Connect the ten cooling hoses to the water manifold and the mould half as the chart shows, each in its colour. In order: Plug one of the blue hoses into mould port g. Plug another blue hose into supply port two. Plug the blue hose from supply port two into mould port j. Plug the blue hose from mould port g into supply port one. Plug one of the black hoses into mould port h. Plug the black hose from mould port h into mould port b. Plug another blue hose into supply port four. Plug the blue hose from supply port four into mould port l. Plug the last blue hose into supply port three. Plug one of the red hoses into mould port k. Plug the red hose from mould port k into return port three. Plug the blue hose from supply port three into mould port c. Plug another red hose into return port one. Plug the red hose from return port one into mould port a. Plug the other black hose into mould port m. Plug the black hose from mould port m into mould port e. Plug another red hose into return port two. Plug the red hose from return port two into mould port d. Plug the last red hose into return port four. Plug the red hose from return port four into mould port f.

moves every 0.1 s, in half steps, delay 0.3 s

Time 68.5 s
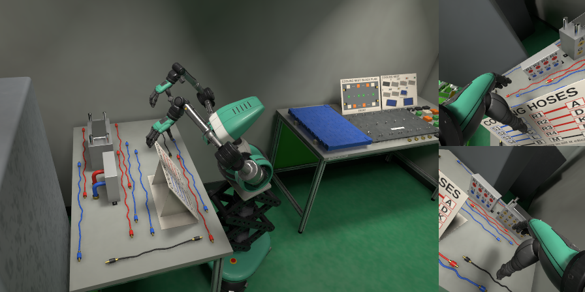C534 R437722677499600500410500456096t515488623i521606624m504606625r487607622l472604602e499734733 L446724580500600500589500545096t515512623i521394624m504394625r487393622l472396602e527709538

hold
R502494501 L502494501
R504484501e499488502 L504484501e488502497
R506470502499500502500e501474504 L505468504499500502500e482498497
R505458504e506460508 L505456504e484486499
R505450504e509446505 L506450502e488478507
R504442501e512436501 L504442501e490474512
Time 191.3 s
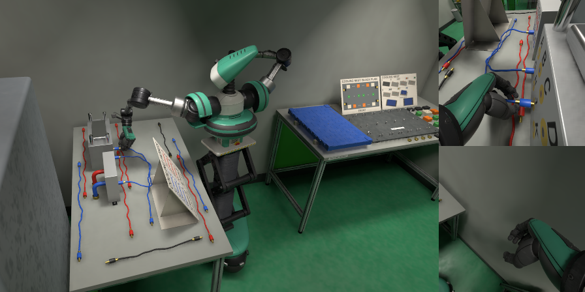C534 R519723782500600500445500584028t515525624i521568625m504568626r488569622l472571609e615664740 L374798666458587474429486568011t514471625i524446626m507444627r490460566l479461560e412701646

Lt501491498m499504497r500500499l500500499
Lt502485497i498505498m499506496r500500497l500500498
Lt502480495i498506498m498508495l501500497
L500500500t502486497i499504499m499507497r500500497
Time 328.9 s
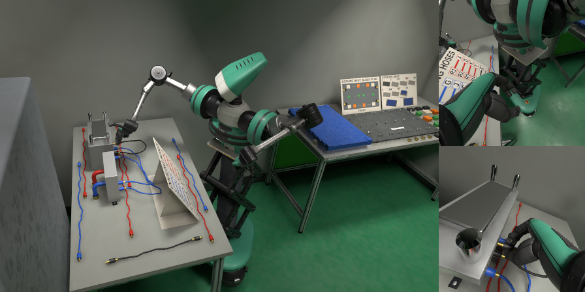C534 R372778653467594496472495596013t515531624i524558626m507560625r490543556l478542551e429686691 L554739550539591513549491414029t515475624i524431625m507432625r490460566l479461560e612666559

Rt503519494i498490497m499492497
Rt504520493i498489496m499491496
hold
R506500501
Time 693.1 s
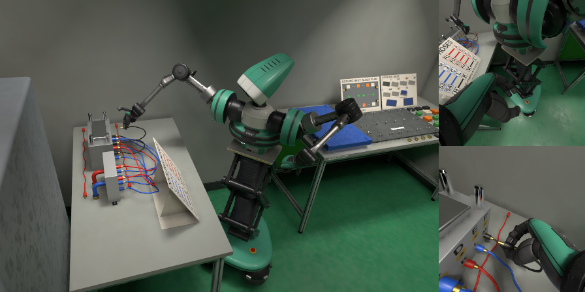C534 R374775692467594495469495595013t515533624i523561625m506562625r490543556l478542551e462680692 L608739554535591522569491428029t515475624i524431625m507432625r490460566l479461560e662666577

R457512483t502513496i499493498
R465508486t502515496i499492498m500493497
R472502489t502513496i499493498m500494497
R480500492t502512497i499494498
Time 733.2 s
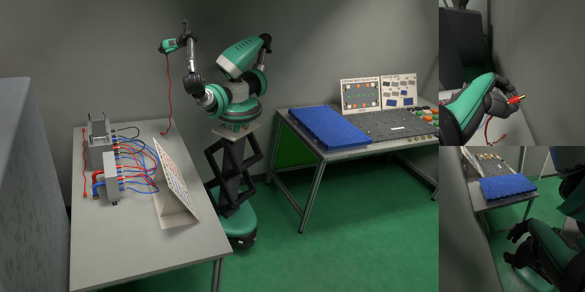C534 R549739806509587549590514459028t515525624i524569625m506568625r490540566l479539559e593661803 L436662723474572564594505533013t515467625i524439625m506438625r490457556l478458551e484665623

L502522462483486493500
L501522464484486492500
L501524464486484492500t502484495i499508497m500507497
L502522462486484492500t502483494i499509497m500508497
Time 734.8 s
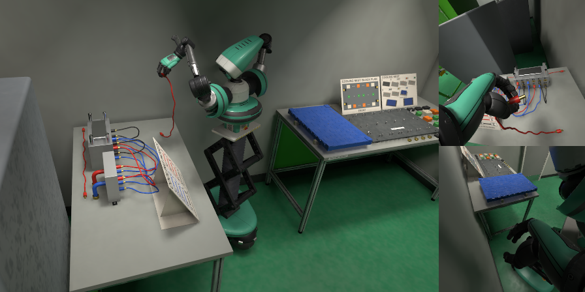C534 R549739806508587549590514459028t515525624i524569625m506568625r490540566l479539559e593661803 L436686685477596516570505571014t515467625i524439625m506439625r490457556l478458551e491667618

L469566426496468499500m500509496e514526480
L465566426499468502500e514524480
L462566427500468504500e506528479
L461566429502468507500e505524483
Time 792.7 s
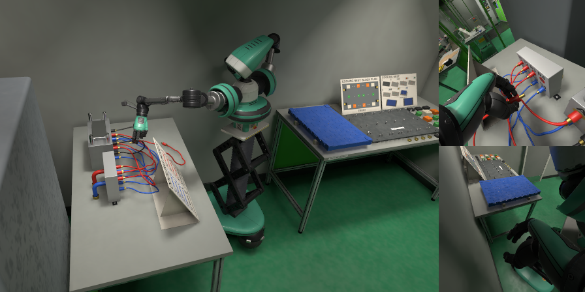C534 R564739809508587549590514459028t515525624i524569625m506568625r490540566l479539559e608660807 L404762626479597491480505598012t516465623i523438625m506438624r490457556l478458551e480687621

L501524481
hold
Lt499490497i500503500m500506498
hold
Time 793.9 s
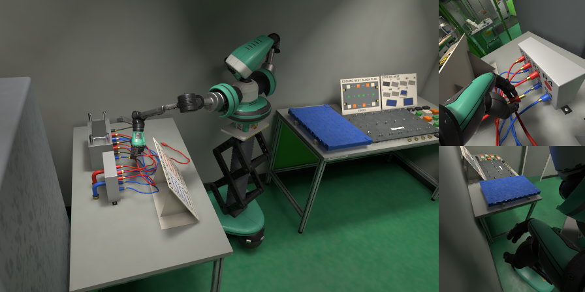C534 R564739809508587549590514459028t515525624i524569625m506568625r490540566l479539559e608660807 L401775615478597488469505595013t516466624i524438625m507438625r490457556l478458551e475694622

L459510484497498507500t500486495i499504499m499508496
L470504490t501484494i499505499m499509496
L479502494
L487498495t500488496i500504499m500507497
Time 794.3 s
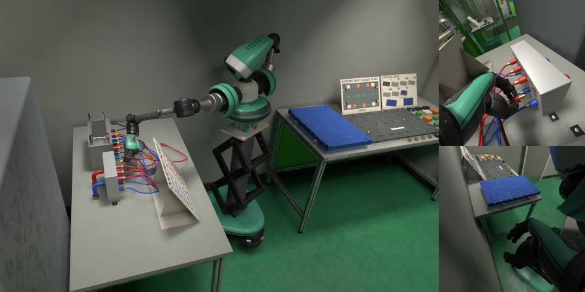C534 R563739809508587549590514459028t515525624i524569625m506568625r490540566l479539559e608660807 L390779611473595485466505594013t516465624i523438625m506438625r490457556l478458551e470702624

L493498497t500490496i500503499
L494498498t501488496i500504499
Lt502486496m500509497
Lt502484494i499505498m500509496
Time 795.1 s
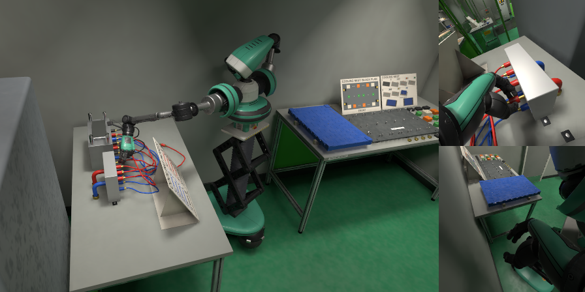C534 R564739809508587549590514459028t515525624i524569625m506568625r490540566l479539559e608660807 L387779610472595484466506594012t514465623i523439625m506438625r490457556l478458551e469706624

L520500508
L538500513t500490497i500501500m500508497
L551498518i500502500m501500501e522462489
L555498518t498513505i501496502m501494504r500501504l501502504
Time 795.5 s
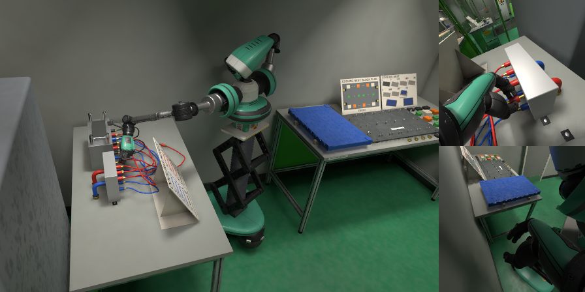C534 R564739809508587549590514459028t515525624i524569625m506568625r490540566l479539559e608660807 L388779611472595484466505594000t517457621i523441624m505443623r490457556l478458551e470703624

L546498514t498508504i501501501m501499503r500502510l501503509
L527502508m500501502
Lt500499501i500504500m500504500
Lt500497500i500504500m500505500
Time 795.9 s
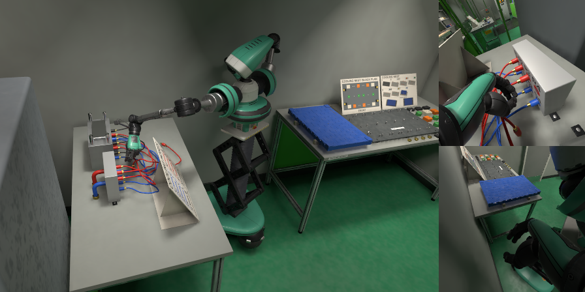C534 R564739809508587549590514459028t515525624i524569625m506568625r490540566l479539559e608660807 L398779614471594484466505594003t516459622i523440625m506443624r490458558l479460553e474696622

Lt500497500i500504500m500505500
Lt500497500i500505500
Lt500497500i500505500
Lt500496499i499502499m500503499l500500499
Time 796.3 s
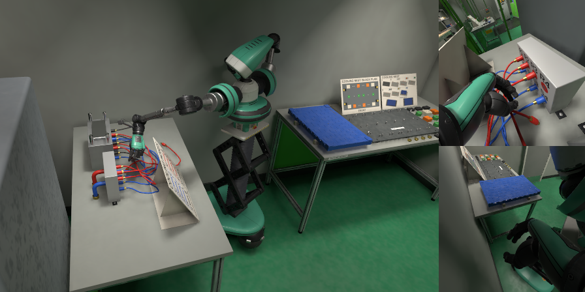C534 R564739809508587549590514459028t515525624i524569625m506568625r490540566l479539559e608660807 L400779615472595484466505594000t515460624i524444625m506447625r490459566l479461560e475695622

Lt501489496i498505498m499506497r500500498l500500498
L499500504r500500497l501500497 B500500501
L497500507500502500500t500497499i500501500m500502499 B501501503
L496500516r500500497l501499497 B501502506
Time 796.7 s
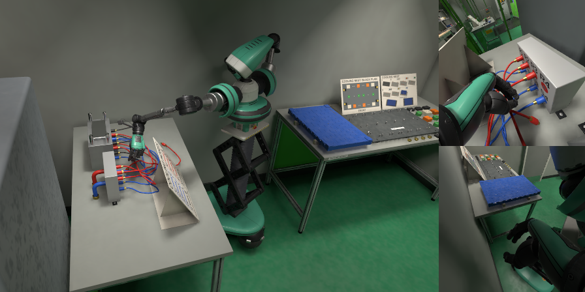C534 R564739809508587549590514459028t515525624i524569625m506568625r490540566l479539559e608660807 L400779615472595484466505594000t515458624i524448625m506449625r490459566l479461559e475695622

L493500523500504500500r500500497 B502502509
L491500529500506500500r500499498l500499498 B502503512
L491500533500506500500 B503504515
L487500540500506500500 B504505517
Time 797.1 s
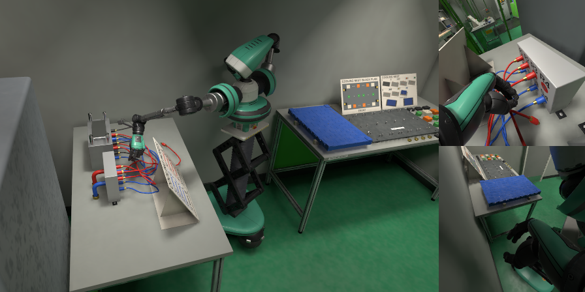C534 R562739809508587549591514460028t515525624i524569625m506568625r490540566l479539559e606660807 L400779615472595484466505594000t515458624i524448625m506449625r490459562l479461556e475696621

L485500544500508500500 B504505519
L484500550500510500500 B504505521
L484500552500510500500 B505505522
L485500553500508500500 B505506523
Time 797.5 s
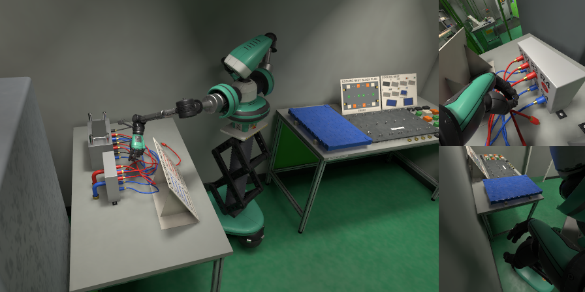C534 R556739809506587549592514464028t515525624i524569625m506568625r490540566l479539559e599660809 L400779615472595484466506594000t515458624i524448625m507449625r490459561l479460555e475700617

L484500557500508500500 B505507524
L484500555502510501500 B505507525
L484500553502510501500 B505506524
L483500553499510502500 B505506523
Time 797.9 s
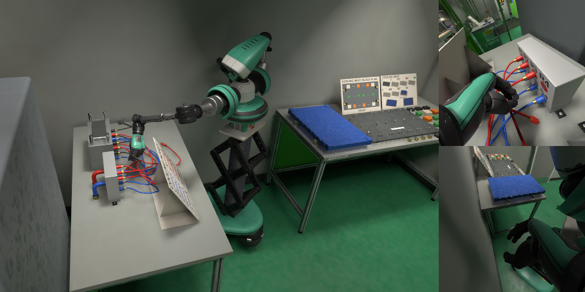C534 R547739808502587549594514470028t515525624i524569625m506568625r490540566l479539559e589660811 L400779615472595484466506594000t515458624i524448625m507449625r490459561l479460555e475706612

L485498552499510502500 B505505522
L486498548500508500500 B504505521
L487500542500506500500 B503505518
L490500537500506500500 B503505516
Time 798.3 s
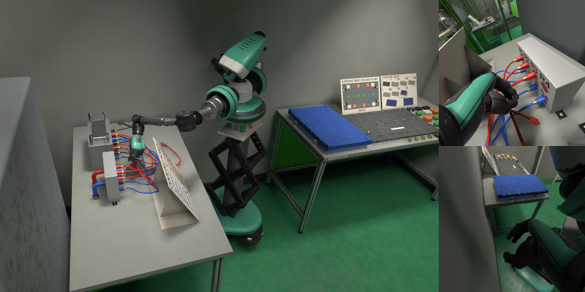C534 R537739806499587550596514477028t515525624i524569625m506568625r490540566l479539559e580660812 L400779615472595484466506594000t515458624i524448625m507449625r490459561l479460555e476713607

L491500530500506500500 B503504514
L493500524500504500500 B503503511
L494500518500504500500 B502502508
L496498512 B501501505
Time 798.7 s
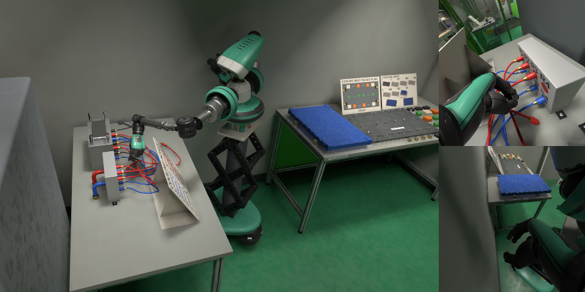C534 R530739804497587549597514482028t515525624i524569625m506568625r490540566l479539559e573660812 L400779614472595484466506594000t515458624i524448625m507449625r490459561l479460555e476719605

hold
hold
hold
hold
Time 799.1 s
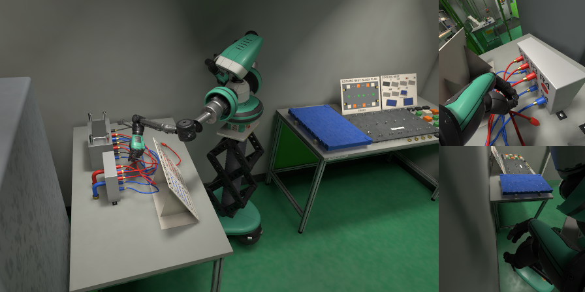C534 R527739803496587549598514484028t515525624i524569625m506568625r490540566l479539559e570660812 L400779614472595484466506594000t515458624i524448625m507449625r490459561l479460555e476722604

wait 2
Lt500502500i500496500m500497500r500500501l500500501
Lt500511500i501489500m500488500r500501503l500500502
Lt500516501i501485501m500483500r500502504
Lt500514500i500487500l500500502
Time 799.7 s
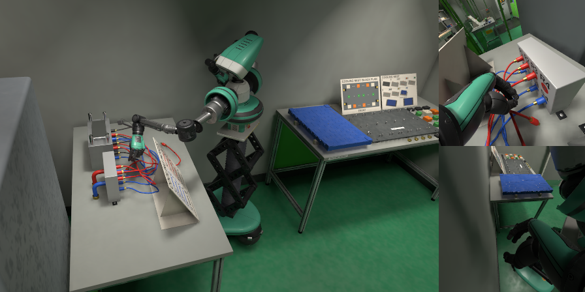C534 R527739803495587549598514484028t515525624i524569625m506568625r490540566l479539559e570660812 L400779614472595484466506594000t515458624i524447625m507449625r490459561l479460555e476721604

Lt500508500i499493500r500500502l500500502
hold
Lr500499501l500500502
L500494500
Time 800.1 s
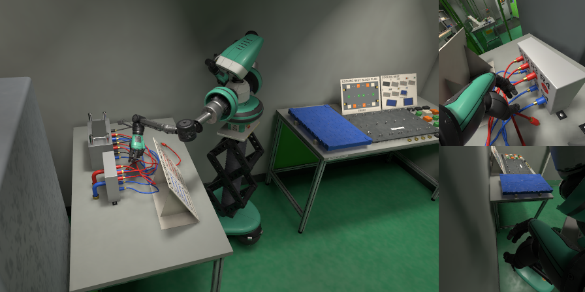C534 R527739803495587549598514484028t515525624i524569625m506568625r490540566l479539559e570660812 L400779614472595484466506594025t515473624i524433625m507433625r491461565l479460557e476721604

L499470504502504501500l500501501
L495448514503510502500
L487444538508520503500
L480454560510530503500
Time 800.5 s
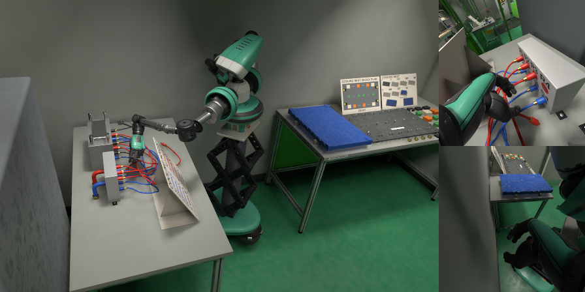C534 R527739803495587549598514484028t515525624i524569625m506568625r490540566l479539559e570660812 L400777614472595485467505594028t515475624i523432625m507432625r491460566l479460559e477720604

L483474580512534501500
L493490587512536501500
L514500592512536501500
L531500593513536502500
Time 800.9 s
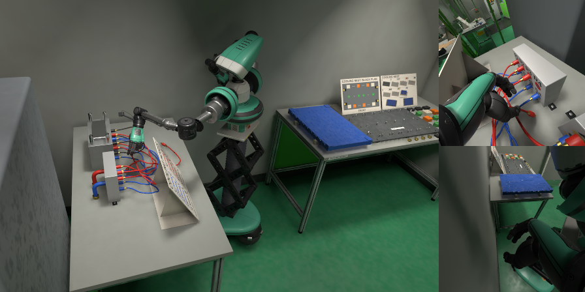C534 R527739803495587549598514484028t515525624i524569625m506568625r490540566l479539559e570660812 L397768624469595494482500598028t515475624i523432625m507432625r491460566l478461560e476719604

L542498594513534502500
L548498593513534500500
L548500593512536497500
L549500591512534497500
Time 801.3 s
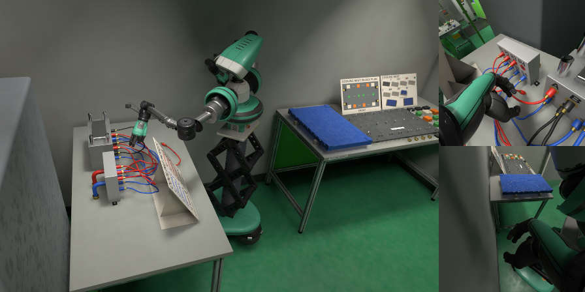C534 R527739803496587549598514484028t515525624i524569625m506568625r490540566l479539559e570660812 L401768643468594510507491599028t515475624i523432625m507432625r491460566l478461560e477718603

L552500591512532497500
L557498587510528497500
L565498583508524496500
L570500580507522498500
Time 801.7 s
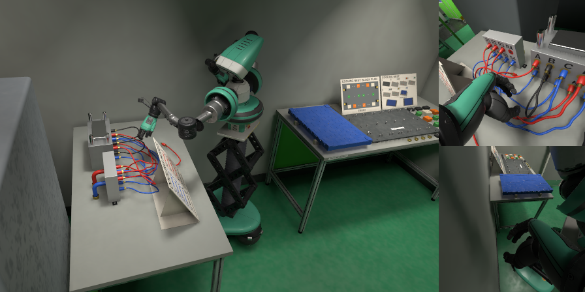C534 R527739803496587549598514484028t515525624i524569625m506568625r490540566l479539559e570660812 L413768665475593527533482593028t515475624i523432625m507432625r491460566l478461560e477718604

L573508576507520498500
L569518571505518496500
L559544561505516496500
L544572548505514496500
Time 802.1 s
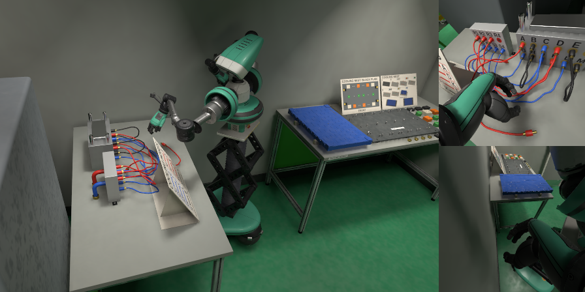C534 R527739803495587549598514484028t515525624i524569625m506568625r490540566l479539559e570660812 L426768680481592534545478586028t515475624i523432625m507432625r491460566l478461560e474726607

L527594527505512496500
L512598511504508498500
L503582500501506498500
L500560497
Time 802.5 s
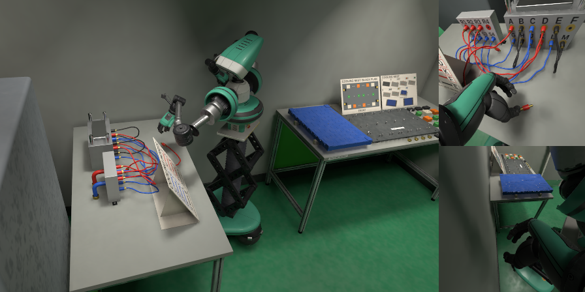C534 R527739803495587549598514484028t515525624i524569625m506568625r490540566l479539559e570660812 L437778692487591539554474580028t515475624i523432625m507432625r491460566l478461560e472735611

L498530499
L500510500
hold
hold
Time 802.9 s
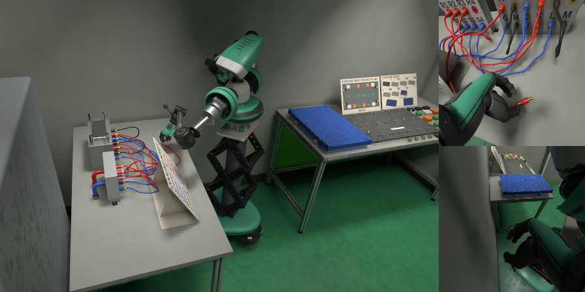C534 R527739803495587549598514484028t515525624i524569625m506568625r490540566l479539559e570660812 L438794692490591540557472578028t515475624i523432625m507432625r491460566l478461560e474738611

L496506505494500505500
L494512511484500511500
L493520520477502518500
L491524523472502521500e474550558
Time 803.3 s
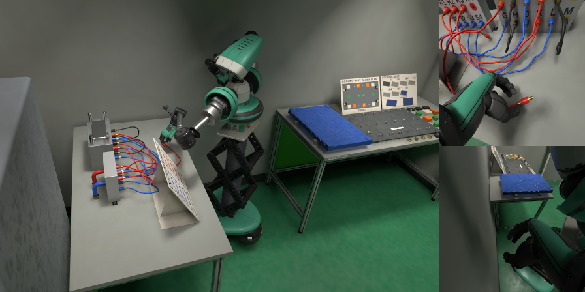C534 R527739803495587549598514484028t515525624i524569625m506568625r490540566l479539559e570660812 L438795692488591539557474578028t515475624i523432625m507432625r491460566l478461560e474739611

L492532524471500523500e464532563
L495536521473500520500e452504561
L496538512483500512500e461490543
L495536504492500507500e475488524
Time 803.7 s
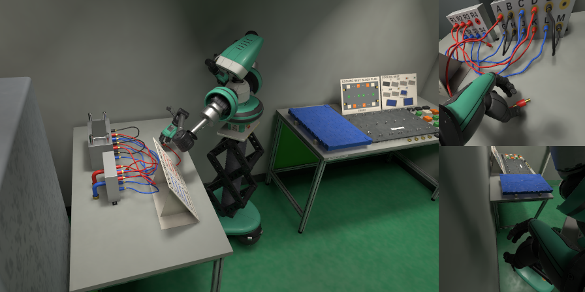C534 R527739803495587549598514484028t515525624i524569625m506568625r490540566l479539559e570660812 L436800696476594522560497580028t515475624i523432625m507432625r491460566l478461560e469749622

L500530500e490496510
L501520498e496498505
hold
L500504500
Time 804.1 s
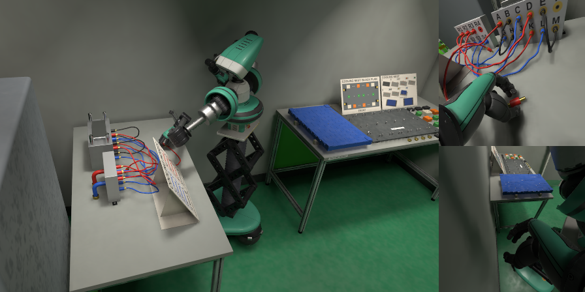C534 R527739803495587549598514484028t515525624i524569625m506568625r490540566l479539559e570660812 L435807697469594514559507580028t515475624i523432625m507432625r491460566l478461560e464747629

hold
hold
L500502500t500496500i500505500m500505500
Le493494502
L500500500i500505500m500505500
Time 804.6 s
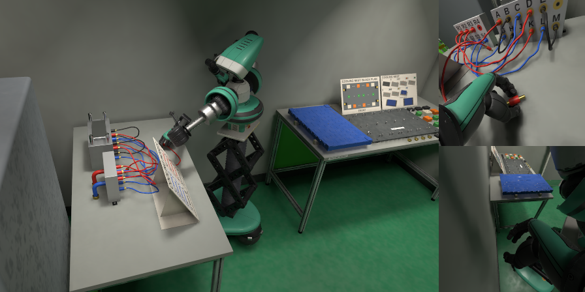C534 R527739803495587549598514484028t515525624i524569625m506568625r490540566l479539559e570660812 L435808697469594515559507580028t515474624i523432625m507432625r491460566l478461560e463747629

Lt499496500i500505500m500505500
Li500505500m500505500
Lt500497500i500505500m500505500
Li500502499m499501499
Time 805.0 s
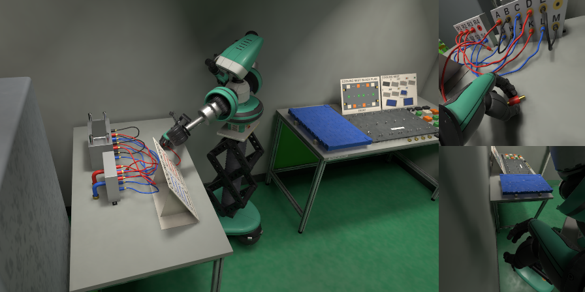C534 R527739803495587549598514484028t515525624i524569625m506568625r490540566l479539559e570660812 L435808697469594514560507580018t515470624i523438625m507437625r491460566l478461560e462746629

Lt501490497i499504498m499504498r499500498l501500498
Lt502483494i499507497m499506496r500500497
Lt502481494m500508497l501500497
L500498500i499509497r500500497e496492502
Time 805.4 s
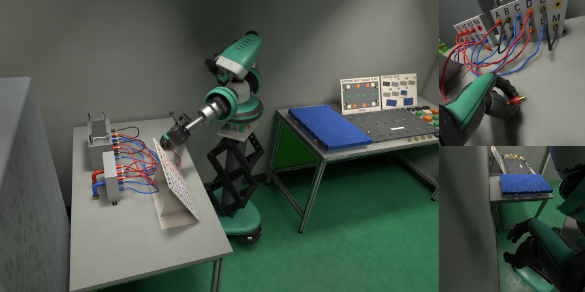C534 R527739803495587549598514484028t515525624i524569625m506568625r490540566l479539559e570660812 L435808697470594514560507580015t515470624i524440625m506439625r490460565l479461559e462746629

Lt501489497i499506498m500506498r500500497l501500497e493490502
hold
Lr500500497l500500498
Ll500500498
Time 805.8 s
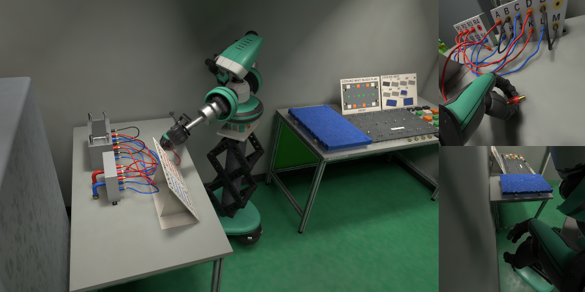C534 R527739803495587549598514484028t515525624i524569625m506568625r490540566l479539559e570660812 L435808697469594515560507580014t515468624i524440625m507439625r490460562l479461556e462745630

hold
Lr499499498l500499498
L500494500
L500470500e491480498
L500448500r500499499l500499499e484464498
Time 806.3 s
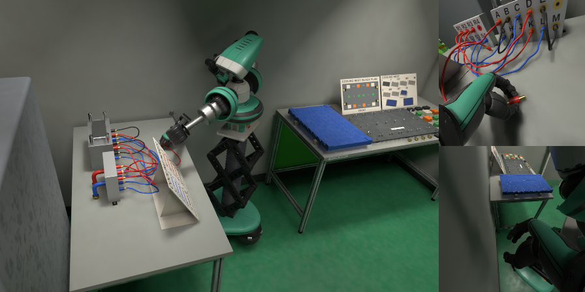C534 R527739803495587549598514484028t515525624i524569625m506568625r490540566l479539559e570660812 L435808697470594514560507580014t515468624i524440625m507439625r491460559l479461553e462745630

L500456500t501487496i499507498e486468499
Lt501488496i499506498r500499499l500499499
Lr500499499l500499499
hold
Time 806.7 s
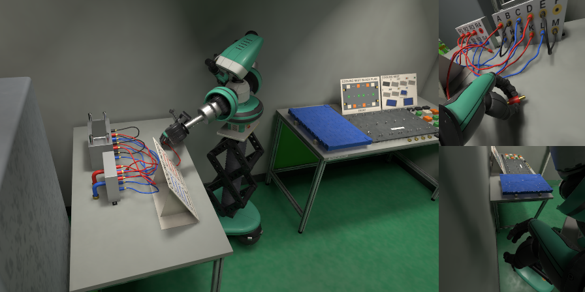C534 R527739803495587549598514484028t515525624i524569625m506568625r490540566l479539559e570660812 L435801697469594515560507580014t515468624i524440625m507439625r490459557l478459552e459740629

hold
hold
hold
Le490482507
Le479464512
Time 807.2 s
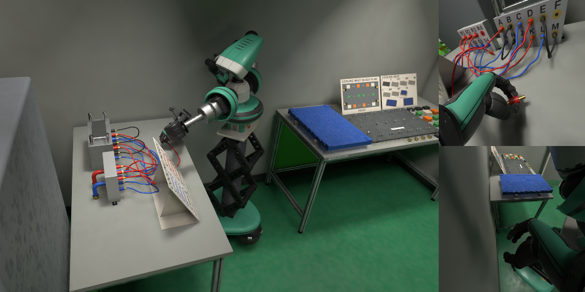C534 R527739803495587549598514484028t515525624i524569625m506568625r490540566l479539559e570660812 L435800697470594514559507580014t515468624i524440625m507439625r490458556l478458551e459740629

Le476456515
Lr500499500e478456516
Le478454519
Le479454522
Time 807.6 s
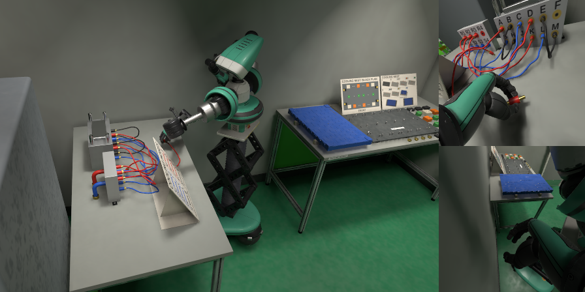C534 R527739803495587549598514484028t515525624i524569625m506568625r490540566l479539559e570660812 L435801697470594515560507580014t515468624i524440625m507439625r490458556l478458551e456734631

Le479454525
Lt501487496i498507498e481452526
Lt502485496m499507497e483450530
Lt502487496e484444535
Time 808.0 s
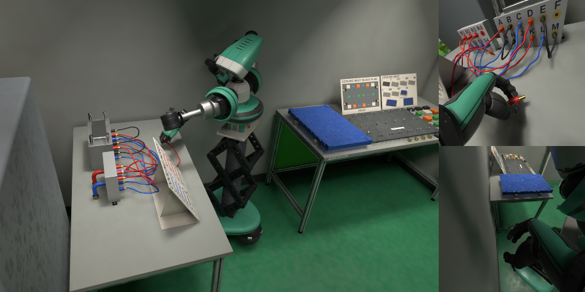C534 R527739803495587549598514484028t515525624i524569625m506568625r490540566l479539559e570660812 L435801697469594515559507580014t515468624i524440625m507439625r490457556l478458551e452724636

L500498500t501488497i499506498m499506498e487454530
Li499507498
Lm500506498
hold
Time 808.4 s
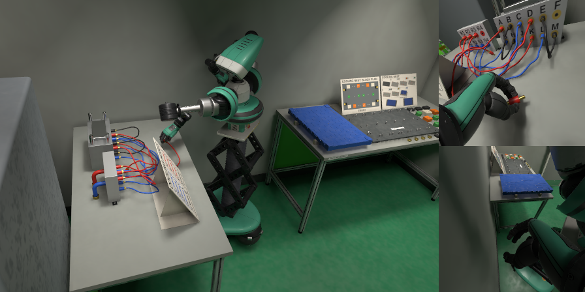C534 R527739803495587549598514484028t515525624i524569625m506568625r490540566l479539559e570660812 L435801697469594515559507580014t515468624i523440625m506439625r490457556l478458551e449714642

hold
L496472495499502502500
L490444490499506502500
L485416486499508502500
